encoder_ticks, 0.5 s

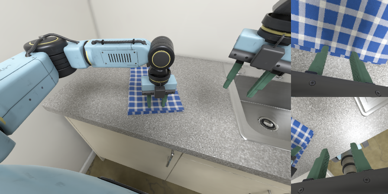R joints 114 37 -93 110 -69 94 -88, 386 -133 194, 0 0 -100, -33 -94 0, 44. L joints 83 28 -85 107 85 -93 100, 403 77 35, -1 0 -100, 37 -93 0, 44. Torso joints 273. Camera 98 24 396, 66 21 -72, 30 -95 0
3341,2468,987,3298,1267,3116,1051,44,2996,2363,1078,3261,3019,986,3186,44,273

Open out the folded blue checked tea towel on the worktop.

3341,2468,987,3298,1266,3116,1051,44,2991,2363,1076,3261,3014,990,3186,44,273
